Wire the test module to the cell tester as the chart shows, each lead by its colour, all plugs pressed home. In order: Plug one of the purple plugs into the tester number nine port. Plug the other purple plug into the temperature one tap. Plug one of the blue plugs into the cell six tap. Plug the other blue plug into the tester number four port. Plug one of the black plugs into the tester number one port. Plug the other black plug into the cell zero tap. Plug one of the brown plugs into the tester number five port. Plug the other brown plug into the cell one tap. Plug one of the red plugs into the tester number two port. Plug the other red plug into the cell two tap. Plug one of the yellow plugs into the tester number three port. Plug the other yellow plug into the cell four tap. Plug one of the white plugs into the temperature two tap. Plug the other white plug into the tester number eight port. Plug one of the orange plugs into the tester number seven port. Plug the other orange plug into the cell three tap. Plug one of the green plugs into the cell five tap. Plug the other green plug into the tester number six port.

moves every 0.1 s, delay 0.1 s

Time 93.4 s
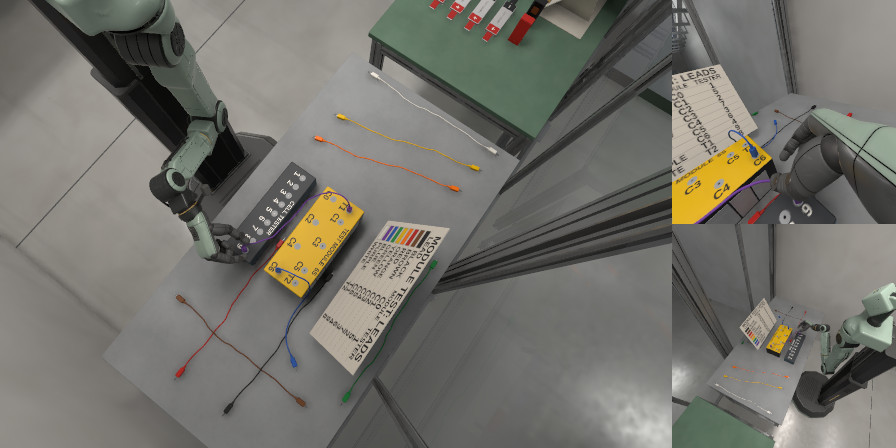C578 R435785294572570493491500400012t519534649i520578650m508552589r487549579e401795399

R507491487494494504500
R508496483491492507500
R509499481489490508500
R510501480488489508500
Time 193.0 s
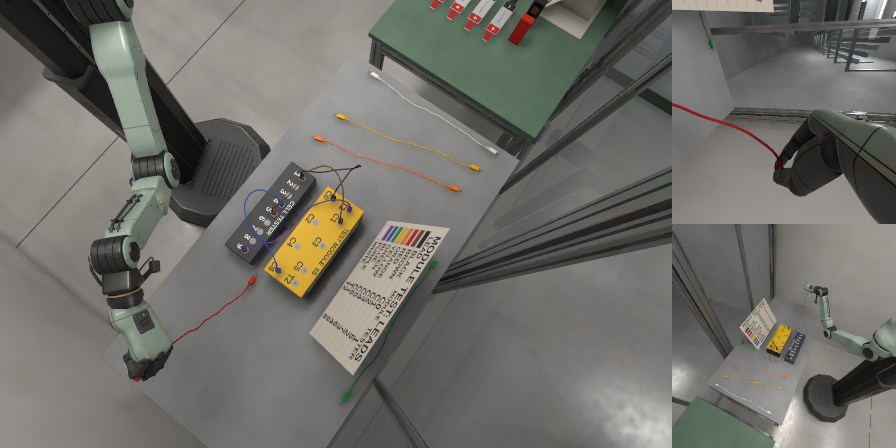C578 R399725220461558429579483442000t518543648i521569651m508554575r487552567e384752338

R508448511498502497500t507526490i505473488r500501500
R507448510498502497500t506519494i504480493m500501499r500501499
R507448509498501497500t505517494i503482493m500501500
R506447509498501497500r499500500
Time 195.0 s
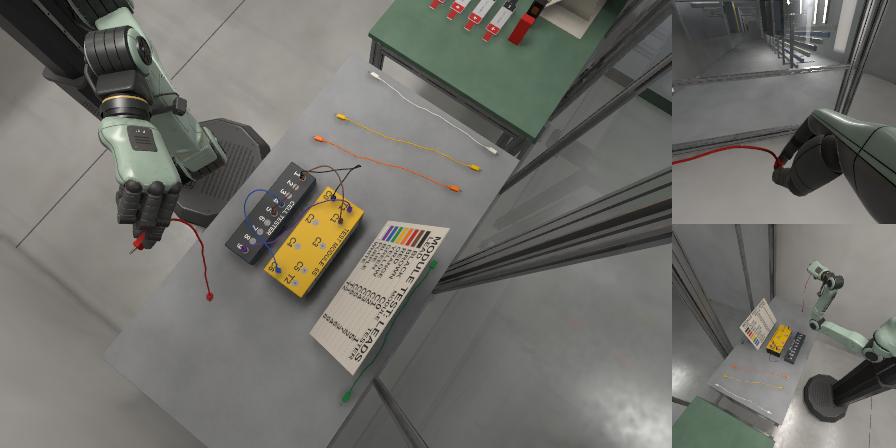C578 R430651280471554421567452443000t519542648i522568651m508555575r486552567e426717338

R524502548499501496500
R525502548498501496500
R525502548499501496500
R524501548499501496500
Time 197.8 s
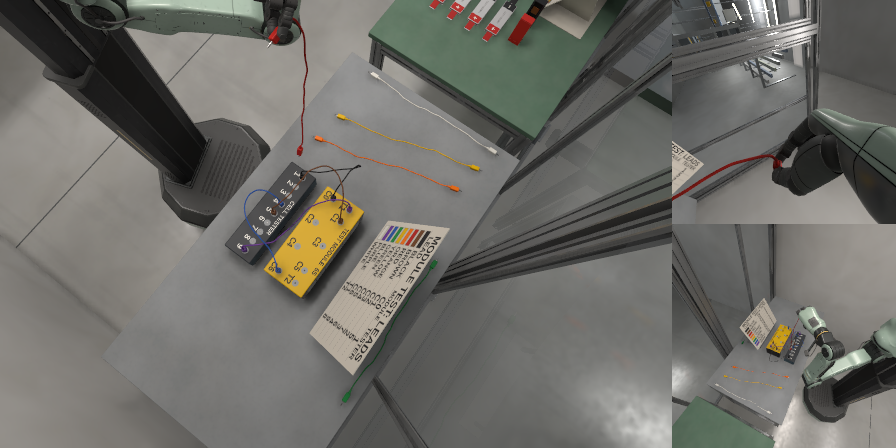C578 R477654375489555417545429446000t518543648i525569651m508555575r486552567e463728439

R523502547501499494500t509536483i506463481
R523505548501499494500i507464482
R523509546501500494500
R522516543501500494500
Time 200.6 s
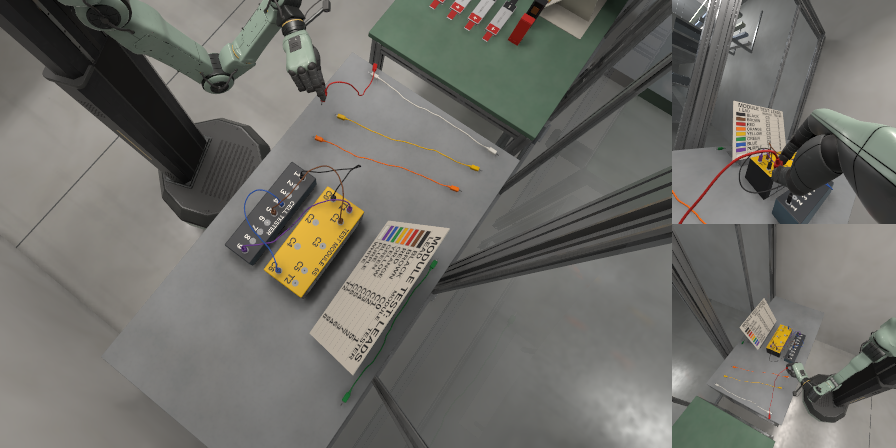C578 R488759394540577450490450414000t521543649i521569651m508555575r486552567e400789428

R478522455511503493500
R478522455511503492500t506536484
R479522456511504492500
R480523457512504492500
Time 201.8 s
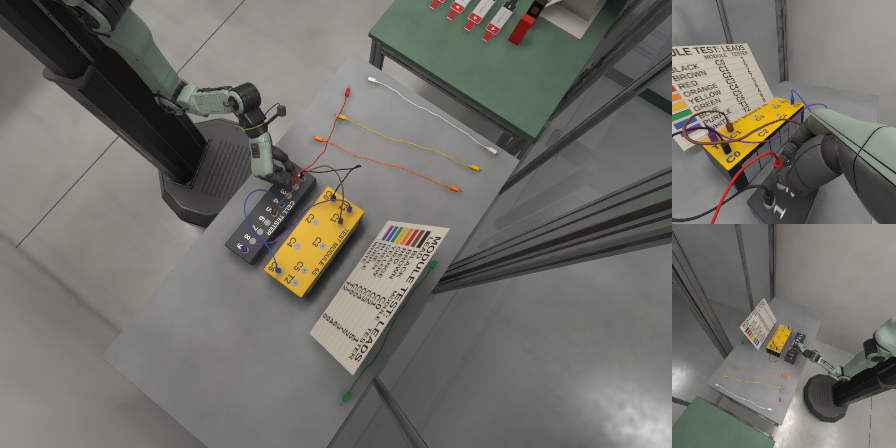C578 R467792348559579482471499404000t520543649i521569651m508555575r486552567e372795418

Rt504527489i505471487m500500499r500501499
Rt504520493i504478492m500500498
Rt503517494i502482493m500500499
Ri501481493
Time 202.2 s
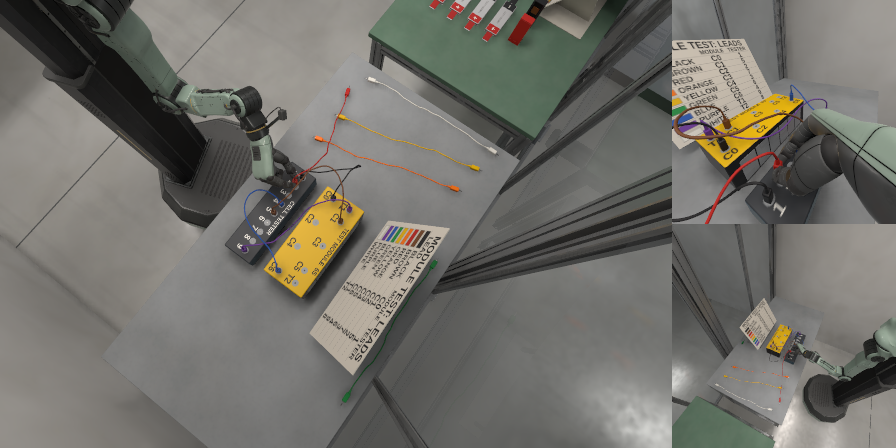C578 R467795348559579481470500405000t520543649i523569651m508555574r486553566e371795419

Rm500500501r500499501
hold
hold
hold
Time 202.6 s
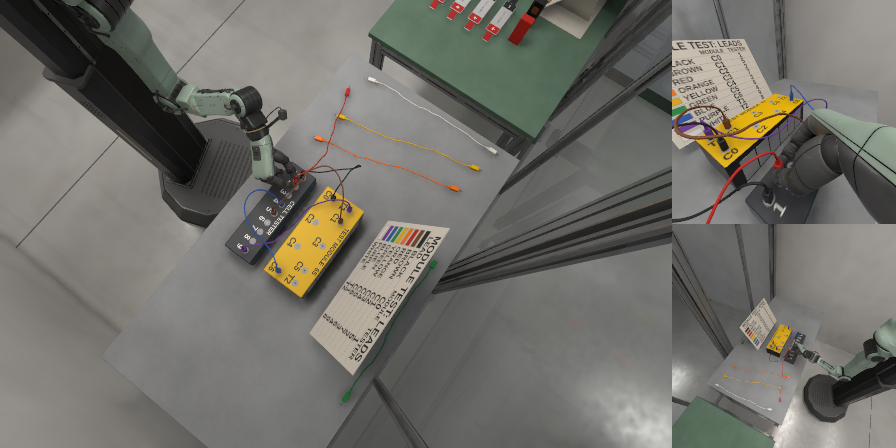C578 R467795348558579481470500405001t520542649i521569651m508555575r486552567e371795419

hold
R499500499
R499500498
hold
hold
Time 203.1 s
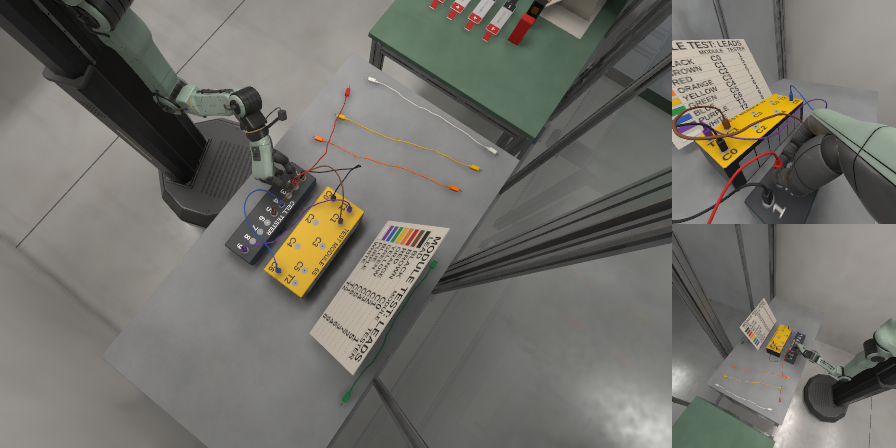C578 R467795347558579481470500405001t520542649i521569651m508555575r486552567e371795419

hold
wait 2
R500505500500500499500
R499510500
R499509500
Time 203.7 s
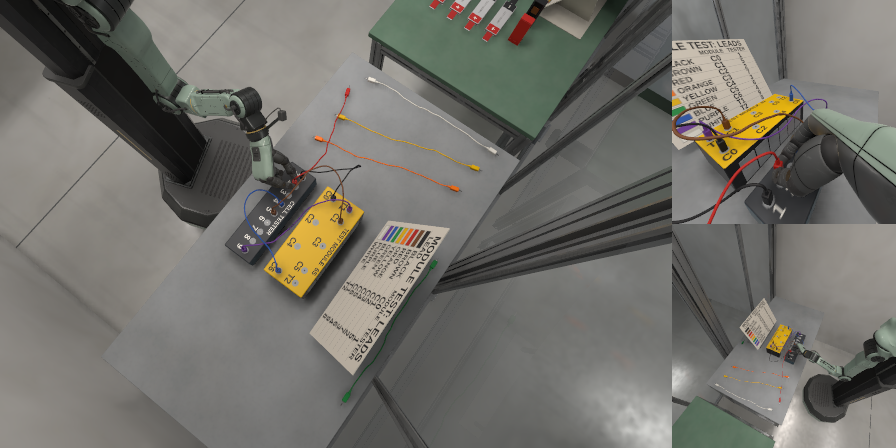C578 R467796347559579481470500405001t520542649i521569651m508555575r486552567e370795419

R500505500
R500505500
R500505501
R500505501
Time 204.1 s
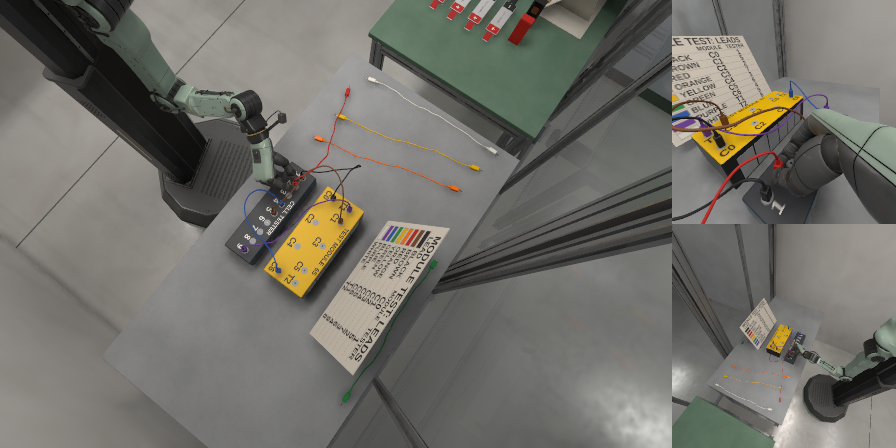C578 R467799347559578481470500405001t520542649i521569651m508555575r486552567e369795420

R500505501t502519493i504479492
Rt502523492i504476490
Rt503526490i505472488
Rt504530488i506469486
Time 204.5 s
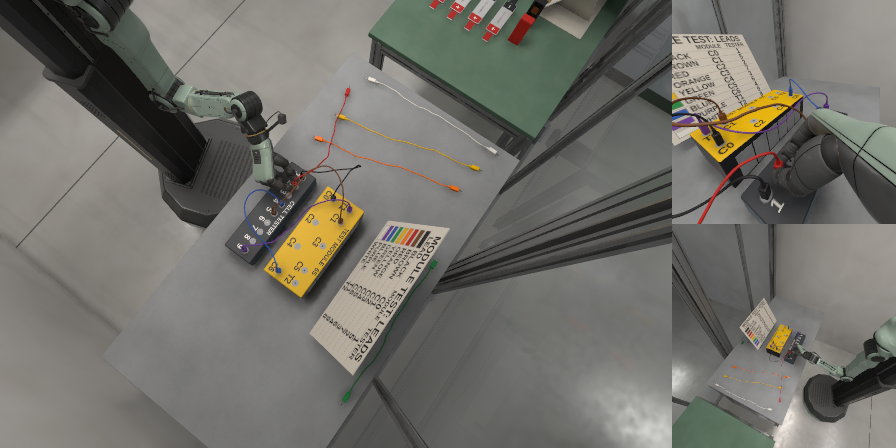C578 R467800348559578481470500405000t519542648i521569651m508555575r486552567e368795420

Rt505533486i507467484
R500503500t505536484i507464482
R501506501
R502510502
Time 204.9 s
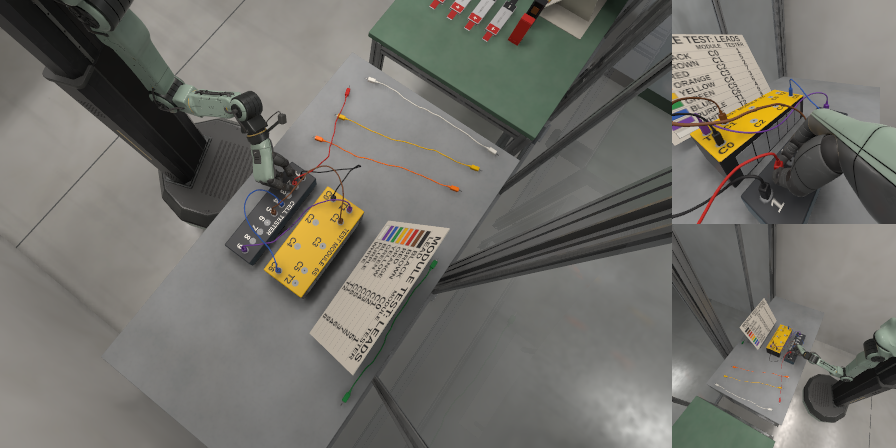C578 R467800348559578481470500405000t519542648i522568651m508555575r486552567e368795420

R502508502t506536484
hold
hold
R502509502
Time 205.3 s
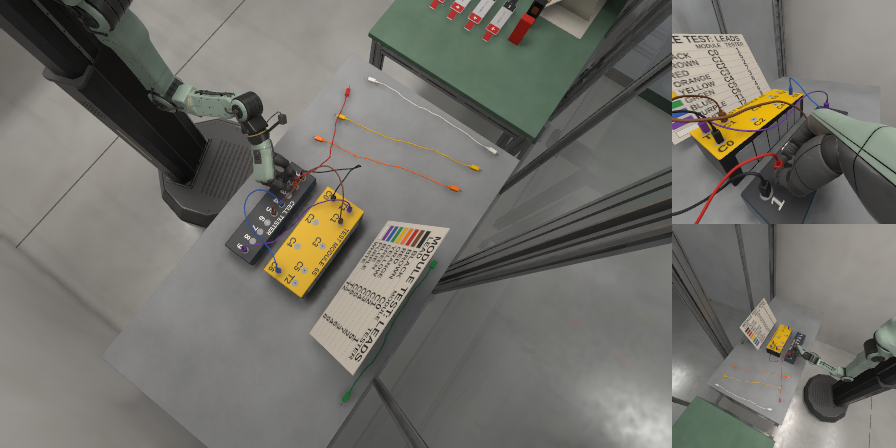C578 R467801348560578481470499405000t519543648i522568651m508555575r486552567e367795420

R502513502
R502515502
R503515503t505535484i508463481
R502513503
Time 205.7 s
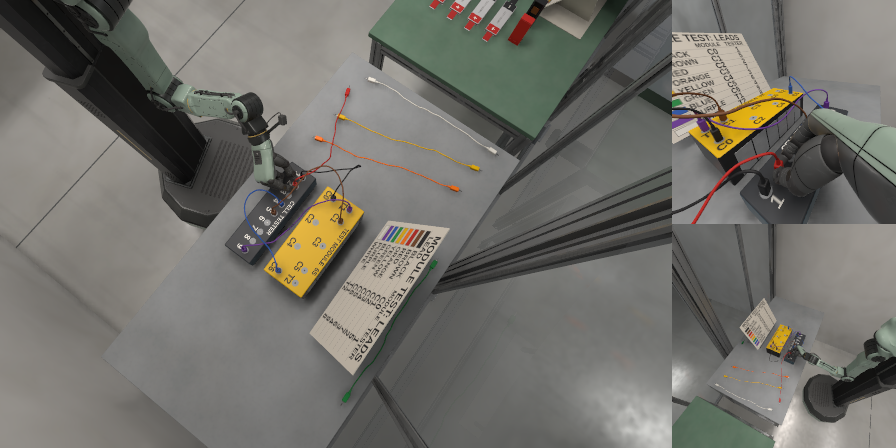C578 R467803348560577480470499405000t519543648i522569651m508555575r486552567e366795421

hold
hold
R502509502
R501505501
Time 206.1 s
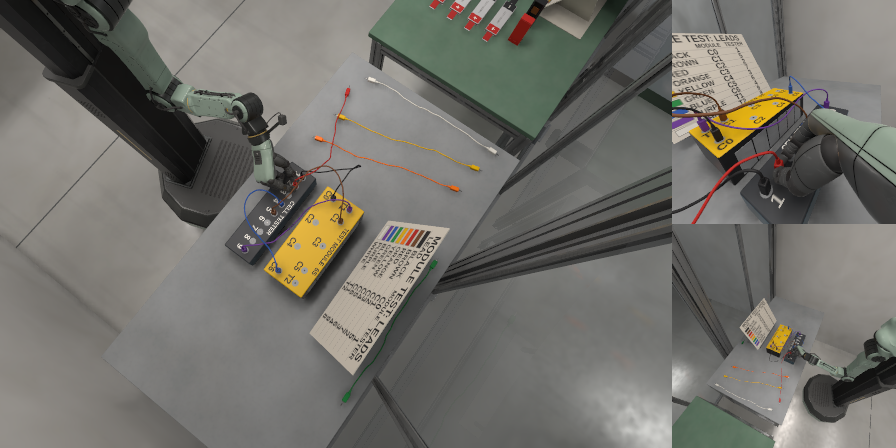C578 R467803348560577480470499405000t520544648i521569651m508555575r486552567e366795421

R501501501
R501498501
R500498501
hold
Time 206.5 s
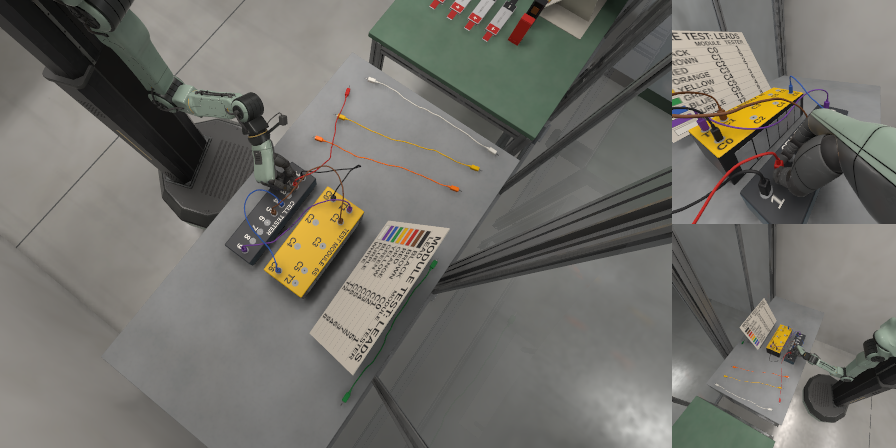C578 R467802348559578481470500405000t519544648i521569651m508555575r486552567e367795420

hold
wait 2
R500501501t503518494i504480493
R500503501t501500500i500499500
R500503501t500499500i500501500
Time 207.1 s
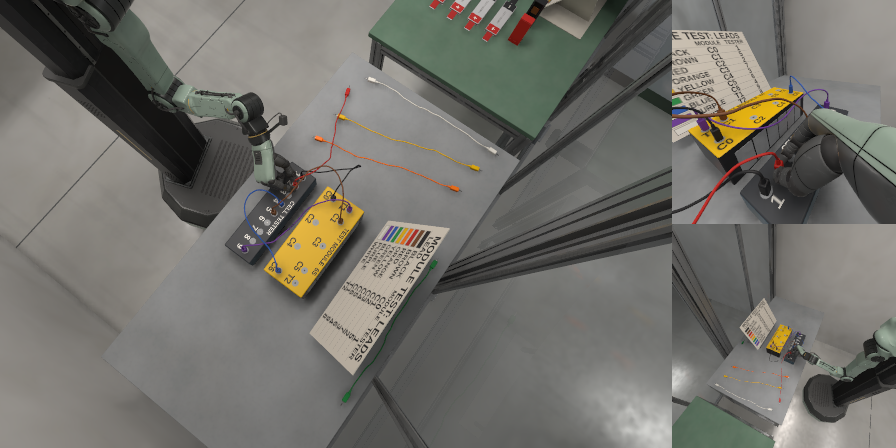C578 R467803348559578481470500405000t520543648i522570651m508555575r486552567e367795421

hold
R498497501t499499499i499500499
R494489502
R491483503t500495500i499503499m500500501r500500501
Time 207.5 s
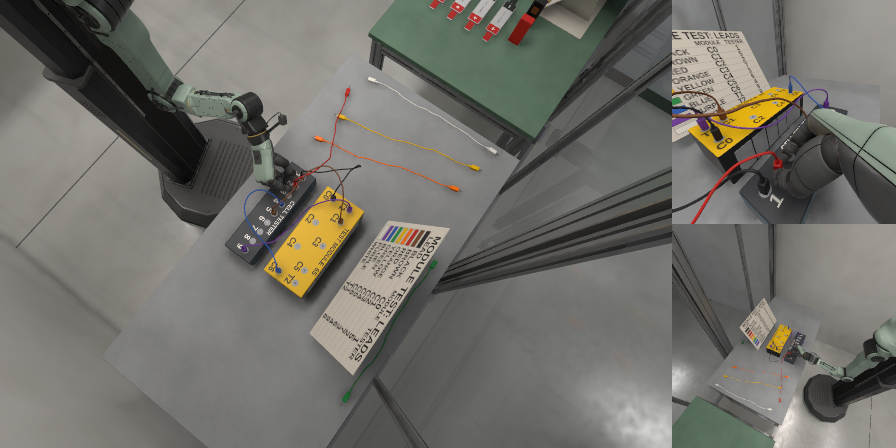C578 R466802348559578481470500405003t519541648i521573651m508555575r486552567e367795421

R490481504t500492501i499507499m500500502r500498506
R492485503t500494501m500499506r500497508
R495490501t501497501i500503500m500498510r500497508
R498495500m500499505r500499506
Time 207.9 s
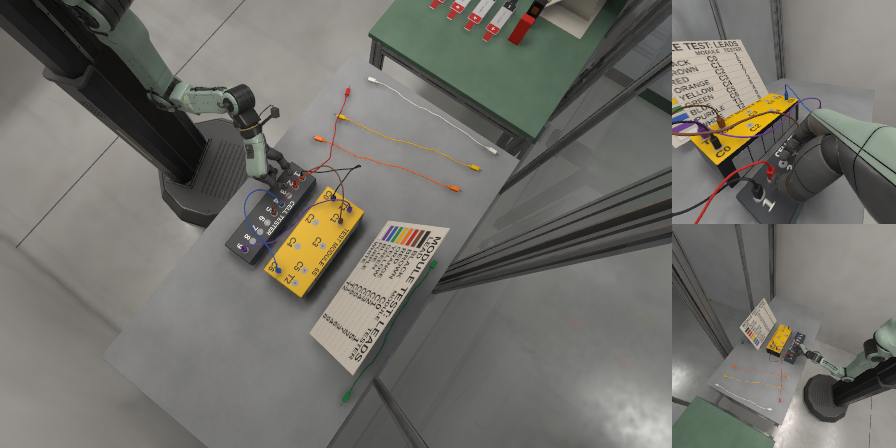C578 R462794350559578481470500405013t519534649i520579650m509553581r486548575e366795421

Rm499498505r500500504
Ri500499500m499499504r500500503
hold
R500498501t500499500i500501500m500500503
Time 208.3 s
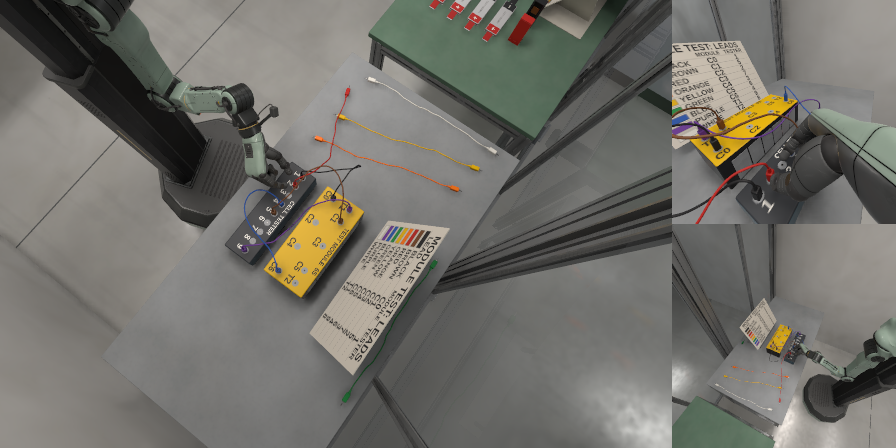C578 R462794350559578481470500405012t520534649i521578650m508551587r486548579e366795421

R501491502500498500500t500497500i499502500m500501502
R503484504501496501500m500501502
R509481510502492502500
R514482516502487502500
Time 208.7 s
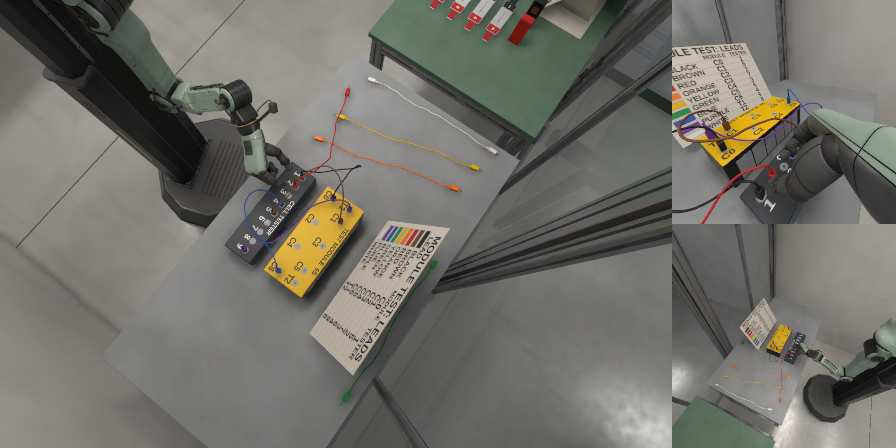C578 R463789351559579485474501403016t519532649i520581650m508552589r487548580e368795420

R518487523503484502500
R520491527503483503500
R520495528503482503500
R520499528503482502500
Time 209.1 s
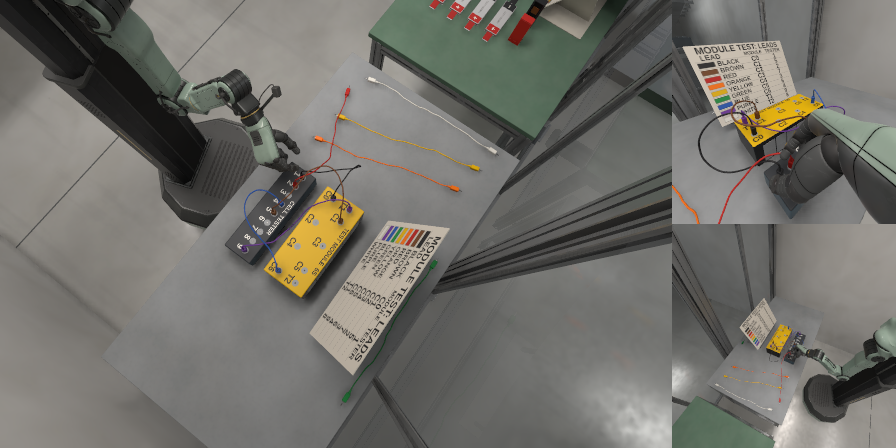C578 R471784363557582502498504400016t519531649i520581650m508552589r487548580e375795417

R520502528502482501500
R520503529502482501500
R519504529502482501500
R519506529502482500500
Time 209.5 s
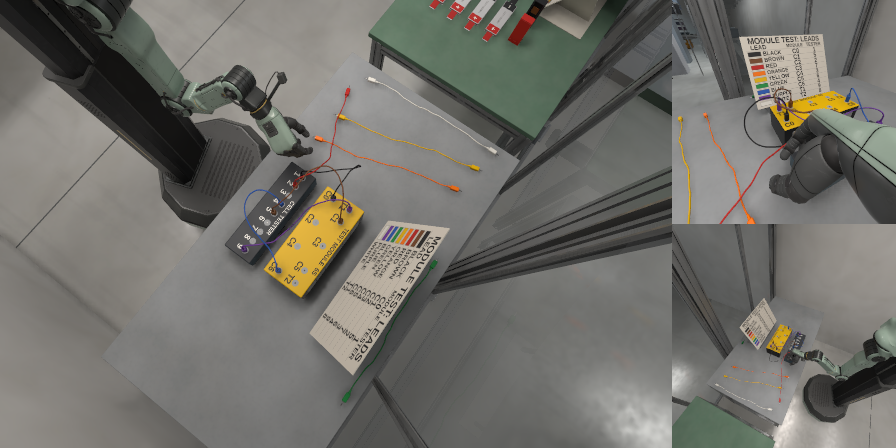C578 R480785376552583519525507403016t519531649i520581650m508552589r487548580e378794416

R519507528503482500500
R519508528502482500500
R519509528502482499500
R518509529502482498500
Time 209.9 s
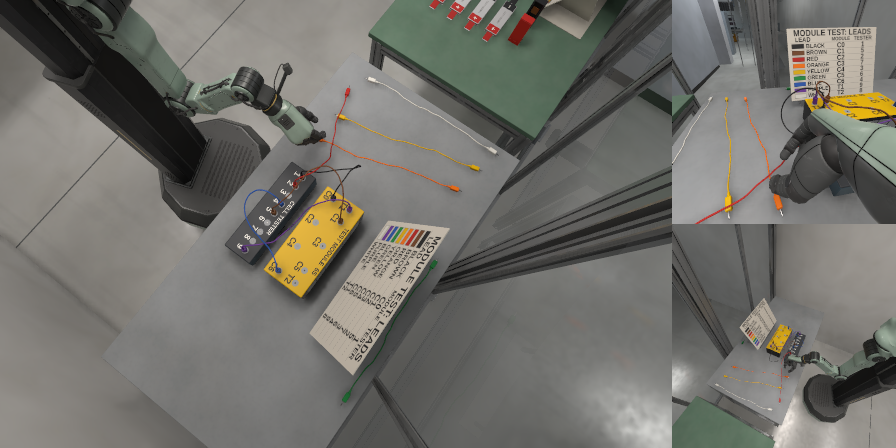C578 R488788390544583535551509414016t519531649i520581650m508552589r487548580e380794416

R518511529502483498500
R518512529502483498500
R518513529503482498500
R518514529503482497500
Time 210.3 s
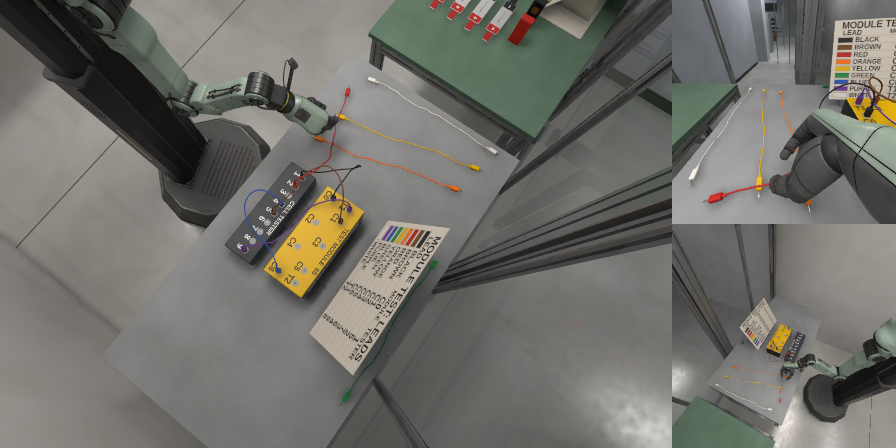C578 R495793404534581548572510431016t519531649i520581650m508552589r487548580e382794416

R518515529503483496500
R517516529503484496500
R517518529504484495500
R517520529504484495500
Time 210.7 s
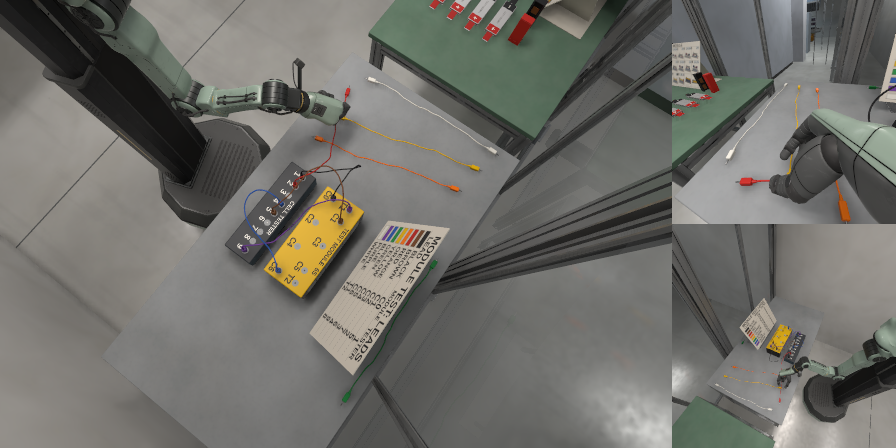C578 R503799418524577559588508454016t519531649i520581650m508552589r487548580e386793415

R515522525504486495500
R512523521504489496500
R507521513502494497500
R503517506
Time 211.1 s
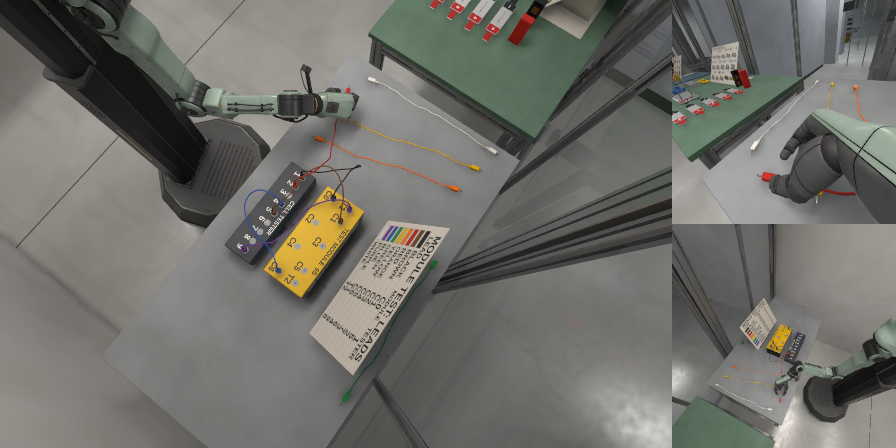C578 R508808429515573567596505473016t519531649i520581650m508552589r487548580e389793415

R500510502
hold
hold
hold
hold
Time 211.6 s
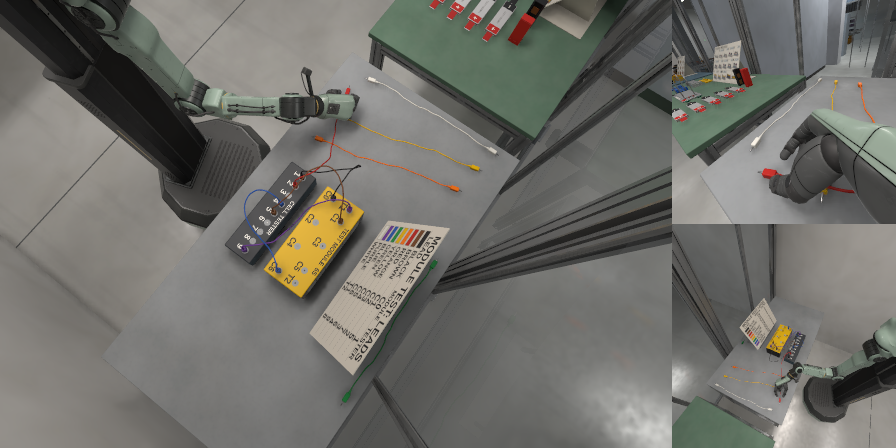C578 R509812430516573567596504473016t519531649i520581650m508552589r487548580e388793415

R501505502503499500500
R502510504506499499500
R503513505505499498500
R502514507503500499500
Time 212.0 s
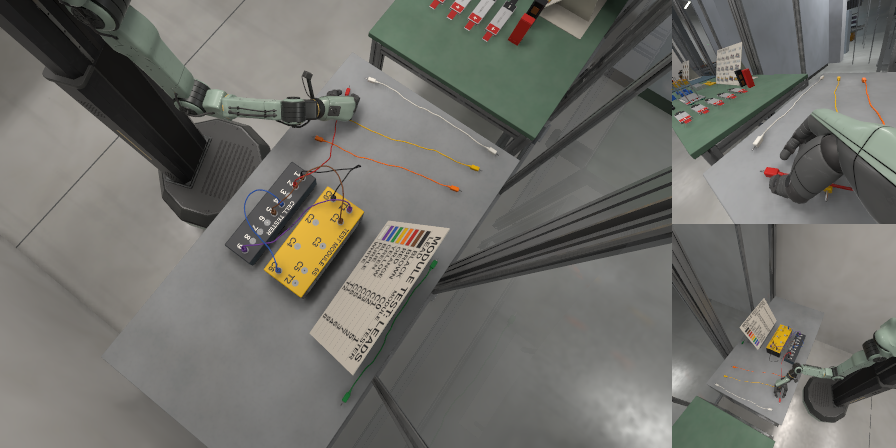C578 R509814431516569571597504474016t519531649i520581650m508552589r487548580e388793415

R501513508
R501510508
R501506505
hold
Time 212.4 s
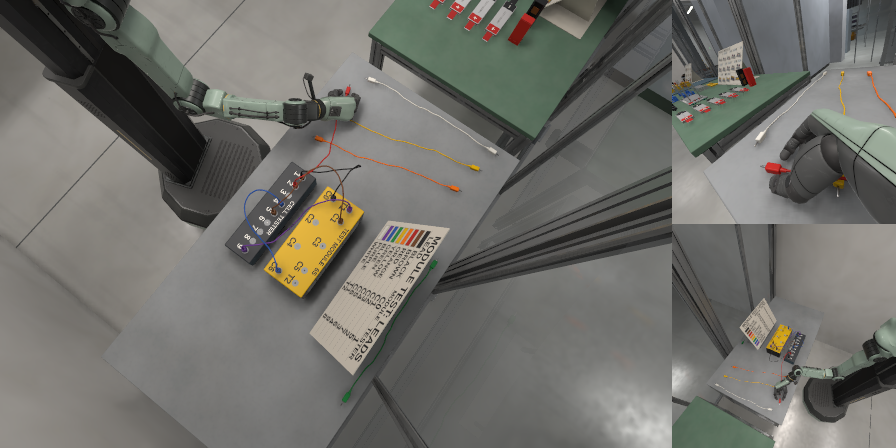C578 R510819434517567572597504474016t519531649i520579650m508552589r487548580e387793416

hold
Rt500504500i500498500
R499503501500499501500t500507500i500495500
hold
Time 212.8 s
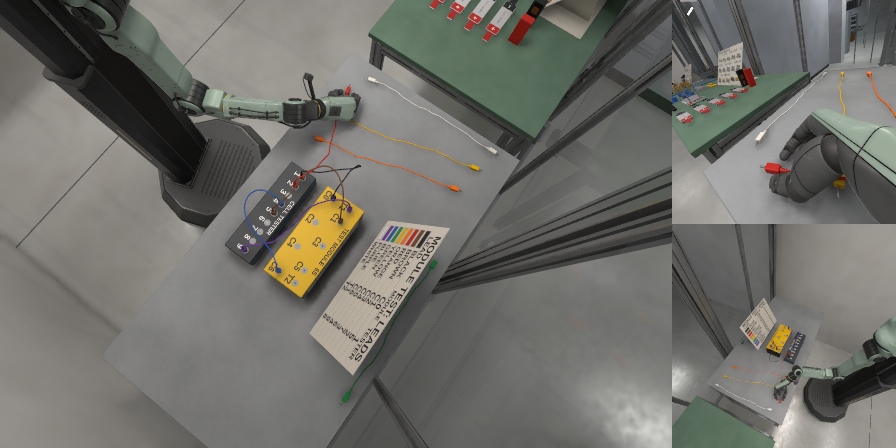C578 R510819434517567572597503474013t520533649i521579650m508552589r487548580e387793416

Rt500506500i501494500
Rt499506500i500494500
R499503500t499505500i500494500
R500503500t499506500i500494500
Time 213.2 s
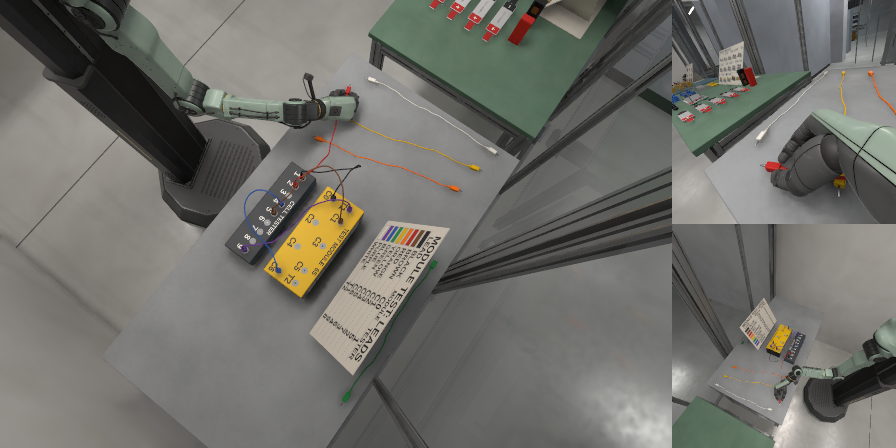C578 R510819434516567572597504475003t521540649i521572651m508552590r487548580e387793416

Rt499508498i501492498
Rt501523492i504478492m500500497r500501497
Rt503536485i507466484m500500496r500500496
Rt503540482i507462481
